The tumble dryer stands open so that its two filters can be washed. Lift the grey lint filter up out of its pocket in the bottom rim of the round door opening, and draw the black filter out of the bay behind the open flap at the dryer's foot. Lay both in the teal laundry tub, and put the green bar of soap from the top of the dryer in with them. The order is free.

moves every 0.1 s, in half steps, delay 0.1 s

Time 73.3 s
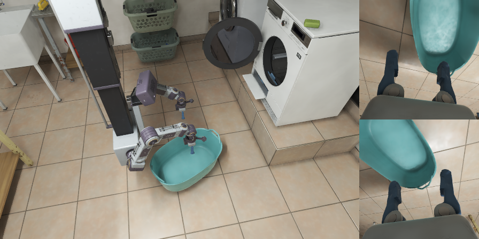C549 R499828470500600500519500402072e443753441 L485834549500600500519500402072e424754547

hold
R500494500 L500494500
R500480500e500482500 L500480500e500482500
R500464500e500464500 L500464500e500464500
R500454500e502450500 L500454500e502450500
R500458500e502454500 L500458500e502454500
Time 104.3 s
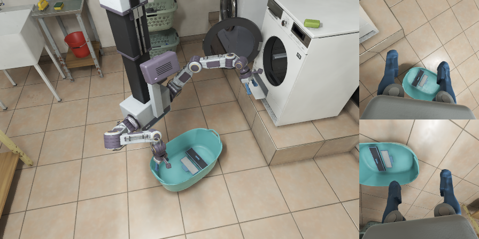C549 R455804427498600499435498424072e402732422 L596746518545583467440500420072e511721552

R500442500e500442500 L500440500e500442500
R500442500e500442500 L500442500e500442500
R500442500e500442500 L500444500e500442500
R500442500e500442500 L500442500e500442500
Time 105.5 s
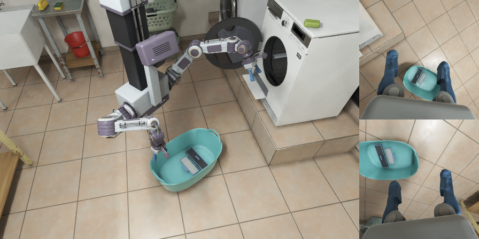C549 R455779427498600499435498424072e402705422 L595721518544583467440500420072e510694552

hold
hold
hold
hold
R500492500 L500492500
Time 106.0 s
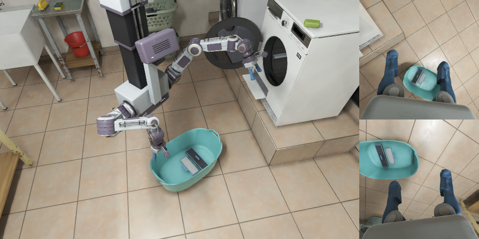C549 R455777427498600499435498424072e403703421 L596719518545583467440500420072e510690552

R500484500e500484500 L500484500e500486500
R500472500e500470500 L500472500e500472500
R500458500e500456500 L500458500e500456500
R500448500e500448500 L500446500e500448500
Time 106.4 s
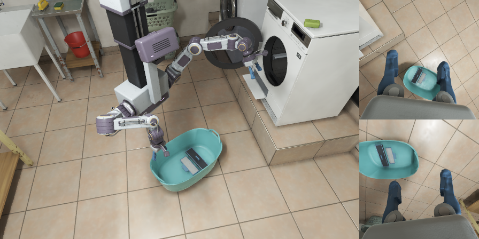C549 R455775427498600499435498424072e402701421 L595717518545583467440500420072e510689552

R500436500e498440502 L500436500e502446500
R500430500e498438504 L500432500e504444500
R500434500e498438502 L502434500e502444500
R500438500e500440500 L500438500e502442500
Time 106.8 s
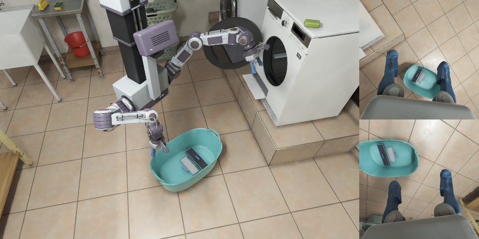C549 R455765427498600499435498424072e402692422 L595707518545583467440500420072e510681552

R500442500e500442500 L500442500e500440500
R500442500e500442500 L500442500e500440500
R500440500e500440500 L500440500e500442500
R500438500e500440502 L500438500e500442500
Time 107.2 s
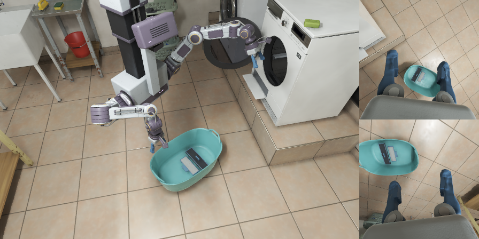C549 R455755427498600499435498424072e402683422 L596697518545583467440500420072e511672552

R500440500e500442500 L500442500e500442500
R500440500e500442500 L500442500e500442500
R500444500e500442500 L500444500e500442500
R500444500e500442500 L500442500e500442500
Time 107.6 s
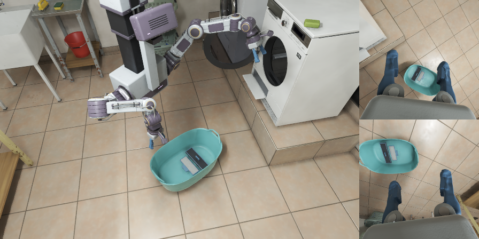C549 R455746427498600499435498424072e402674422 L596688518545583467440500420072e511663552

R500442500e500442500 L500442500e500442500
R500442500e500442500 L500440500e500442500
R500442500e500442500 L500442500e500442500
R500444500e500442500 L500444500e500442500
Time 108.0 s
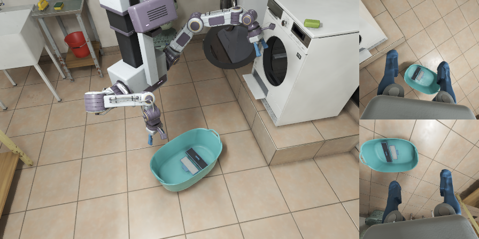C549 R455737427498600499435498424072e402665422 L596679518545583467440500420072e511654552

R500444500e500442500 L500444500e500442500
R500442500e500442500 L500442500e500442500
R500442500e500442500 L500442500e500442500
R500442500e500442500 L500442500e500442500
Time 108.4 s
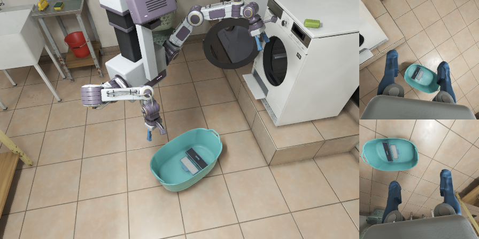C549 R455728427498600499435498424072e402656422 L596670518545583467440500420072e511645552

R500446500e502444498 L500448500e498442500
R500456500e504448496 L500456500e498440500
R500468500e504460496 L500466500e496452500
R500480500e502474496 Le498470500
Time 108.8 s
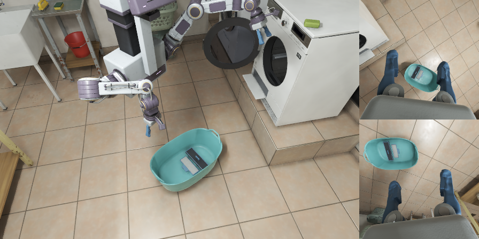C549 R455720427498600499435498424072e402647422 L595662518544583467440500420072e510635552

hold
hold
hold
hold
B501501501
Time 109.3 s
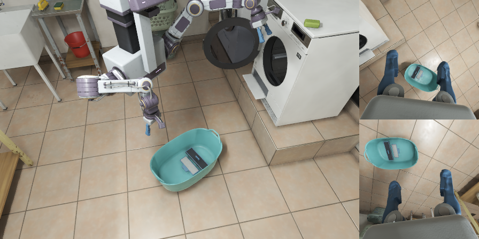C549 R455718427498600499435498424072e403644421 L596660518545583467440500420072e510632552

B505506504
B512515510
B520524516
B527533522
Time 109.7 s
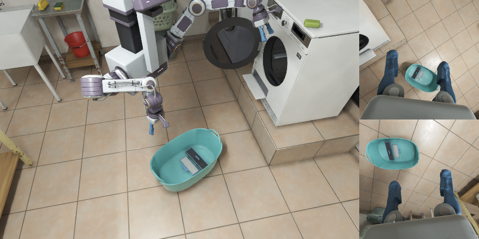C549 R461718428498600499437498423072e407644422 L600661522545583467441500419072e513632554

B532540527
B537546531
B540550534
B542553536
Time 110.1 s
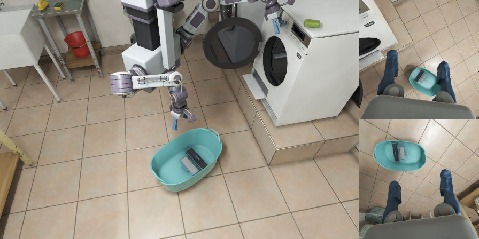C549 R494718436498600498444498417072e443644425 L624660542548583472449500414072e536632568

B543555537
B543554537
B541552536
B538548533
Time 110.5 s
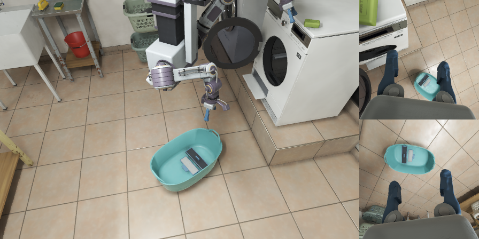C549 R527718448498600498452498412072e472644431 L646660566551583476457500409072e553632580

B534543529
B529537525
B523529520
B517520514
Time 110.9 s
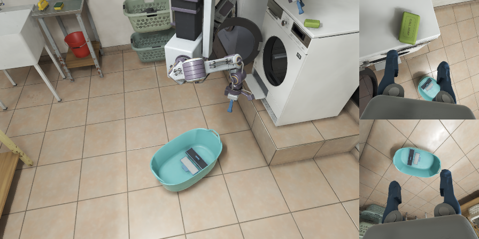C549 R554718461498600498459498409072e503644440 L663660588552583480465500406072e570632596

B510511508
hold
hold
hold
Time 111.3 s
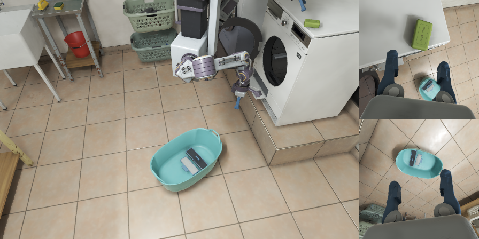C549 R560718464498600498461498408072e513644444 L667660594553583482467500406072e575632601

hold
hold
L531528487
L562554475
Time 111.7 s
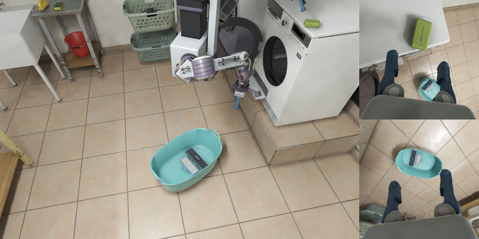C549 R560718464498600498461498408072e512644443 L667660593553583482467500406072e575632601

L589578462500502500500
L595586460
L579586467
L556582479
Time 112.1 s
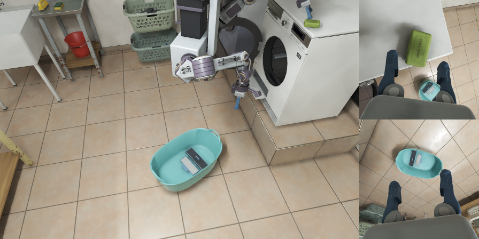C549 R560718464498600498461498408072e512644443 L680671588552584481466500406072e586641599

L535566487
L522550494
L512530497
hold
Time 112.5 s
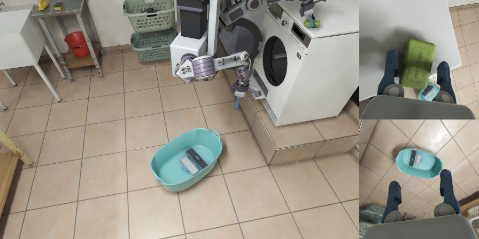C549 R560718464498600498461498408072e512644443 L686682586552583481466500406072e593649597

L502506500
L502502500500500500460
L500500500500500500460
L500500500500500500460
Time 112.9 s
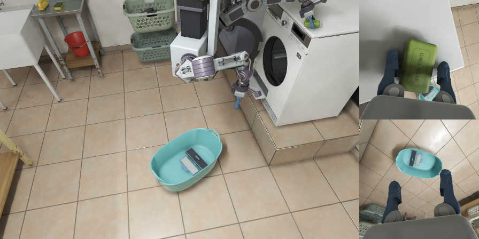C549 R560718464498600498461498408072e512644443 L686683586552583481466500406071e593650597

L500500500500500500460
L500500500500500500460
L500500500500500500460
L500500500500500500490
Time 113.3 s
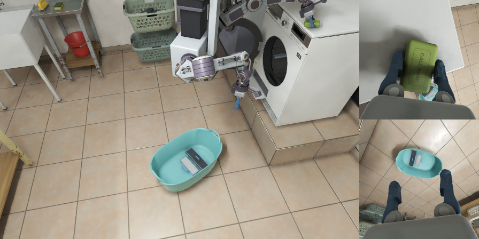C549 R560718464498600498461498408072e512644443 L686683586552583481466500406053e594650597

L500500500500500500490
L500500500500500500490
hold
hold
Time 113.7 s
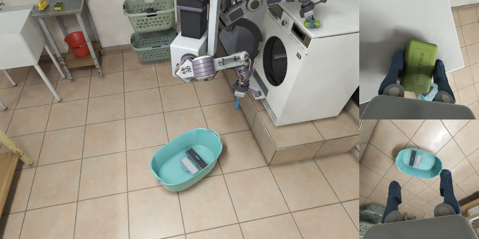C549 R560718464498600498461498408072e512644443 L686683586552583481466500406052e594650597

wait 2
L496476498500500498500
L488452497
L475430494
L465424493
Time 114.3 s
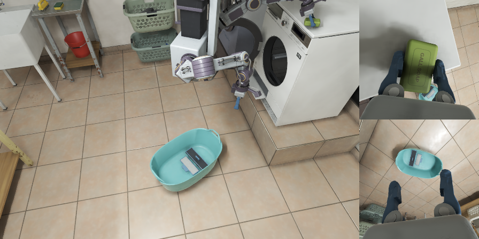C549 R560718464498600498461498408072e512644443 L685678585553583481466500406052e592648597

L457426494
L455430492
L467448495
hold
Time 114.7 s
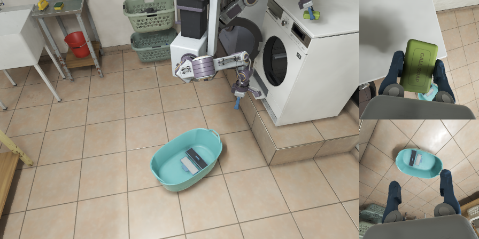C549 R560718464498600498461498408072e512644443 L679668584553582481466500406052e588642597

L492488499
hold
hold
hold
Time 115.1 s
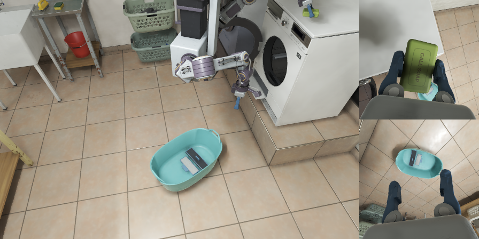C549 R560718464498600498461498408072e512644443 L677666584553583481466500406052e586640597

B499499499
B497497495
L500500500 B493493486
B487487476
B481481465
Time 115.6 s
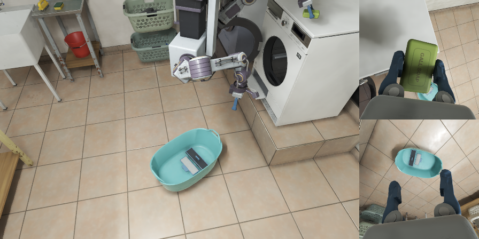C549 R556718462498600498459498409072e509644443 L676665579552583480464500407052e585640595

B475476456
B470472447
B466468439
B462465432
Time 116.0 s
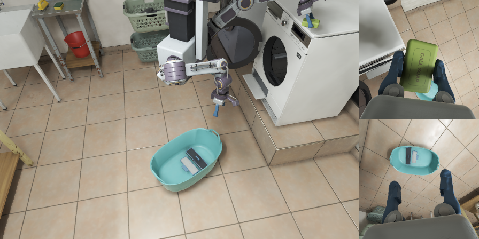C549 R530718451498600498447498415072e484644439 L665665551549583473452500413052e578640581

B459462426
B456460422
B454458418
B452457416
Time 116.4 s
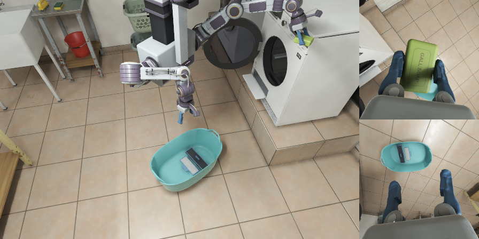C549 R480718441498600499428498431072e428644441 L635666505541583462432500427052e556640553

B452457415
B452458416
B453459418
B455460421
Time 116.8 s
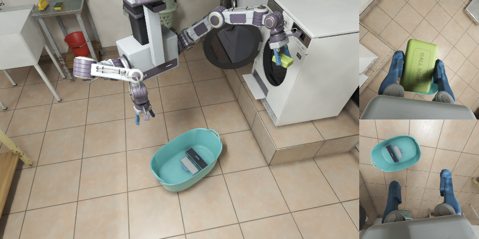C549 R436718442498600499415498447072e391644451 L601666472532583454418500443052e537640537

B458462425
B462464430
B466468437
B470471445
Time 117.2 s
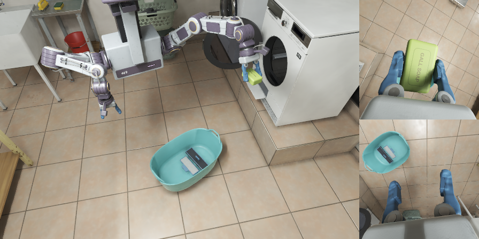C549 R394718453498600500406498467072e350644472 L561666447522583448408500462052e512640524

B474476454
B480480463
B486486473
B492491484
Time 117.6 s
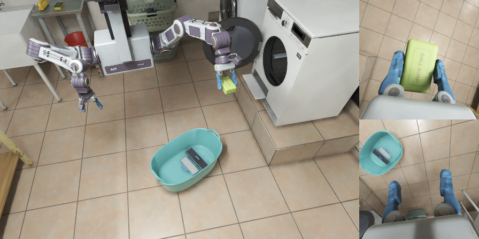C549 R370718463498600500402498479072e327644489 L536666436515583446404501474052e494640519

hold
hold
hold
hold
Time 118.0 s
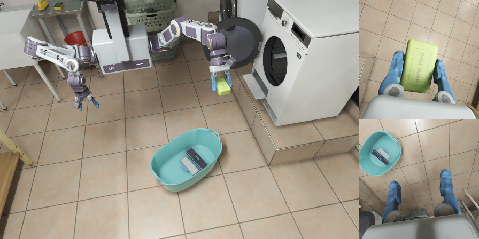C549 R367718465498600500402498480072e323644493 L532666435514583446403500476052e491640518

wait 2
R500506500 L500504500
R500516500e500516500 L500514500e500516500
R500528500e500530500 L500528500e500530500
R500542500e500544502 L500542500e500546500
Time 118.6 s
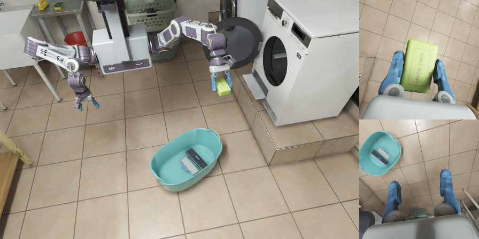C549 R367719465498600500402498480072e323644493 L532666435514583446403500476052e491640518

R500552500e500552500 L500552500e500552500
R500564500e500558496 L500564500e498552502
R500566500e500560496 L500566500e498552502
R500564500e500560498 L500562500e498554502
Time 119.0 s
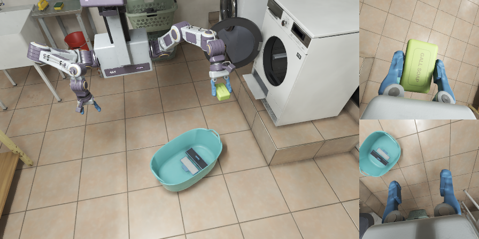C549 R367727465498600500402498480072e323651493 L532674435514583446403500476052e491648518

R500562500e500560498 L500560502e498556502
R500558500e500558500 L500556502e500558500
R500558500e500558500 L500556502e500558500
R500558500e500558500 L500558500e500558500
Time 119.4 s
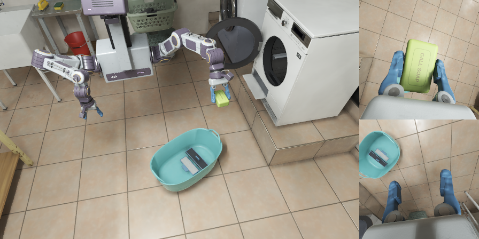C549 R367738465498600500402498481072e323663492 L532685435514583446403500475052e491658518

R500556500e500558500 L500556500e500558500
R500558500e500558500 L500558500e500558500
R500556500e500556500 L500554500e500558500
R500558500e500556500 L500556500e500556500
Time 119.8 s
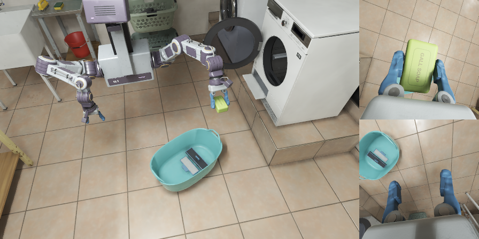C549 R367746465498600500402498481072e323670492 L532693435514583446403500476052e491665518

R500554500e500556500 L500554500e500556500
R500556500e500556500 L500556500e500556500
R500556500e500556500 L500556500e500556500
R500556500e500556500 L500554500e500556500
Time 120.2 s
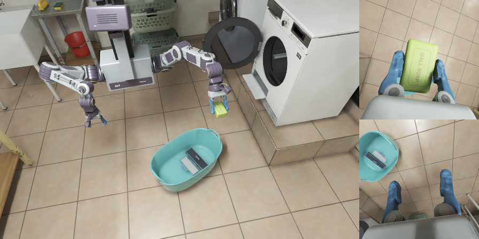C549 R367754465498600500402498481072e323679492 L532702435514583446403500476052e491674518

R500554500e500556500 L500554500e500556500
R500554500e500556500 L500554500e500556500
R500554500e500554502 L500552500e500556500
R500556500e500556500 L500554500e500556500
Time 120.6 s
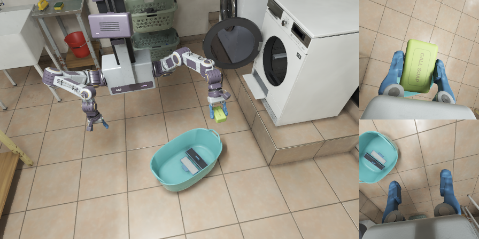C549 R367763465498600500402498481072e323688492 L532711435514583446403500476052e491683518

R500556500e500556500 L500554500e500556500
R502550500e500554502 L500550500e502558500
R502540500e501550506 L500540500e502558500
R500528498 L500528500e502544500
